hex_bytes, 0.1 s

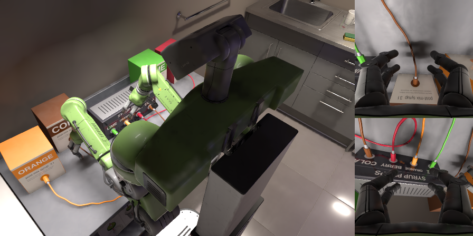R -170 855 847, -37 92 17, -47 -3 -88, 65, tips 18 -41 146, 18 40 147, -18 41 147, -18 -41 147. L -354 928 670, -4 100 5, -70 1 -71, 66, tips 19 41 146, 18 -41 146, -18 -40 147, -18 41 147. Base. Camera 1025, 3 73 68, 100 -4 0

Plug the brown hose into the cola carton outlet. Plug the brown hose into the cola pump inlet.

9057A683683C8708957AE8008008008008008008008008008008008008D97DD7DD7F37A9802788800800800800800800800800800800800800800800800
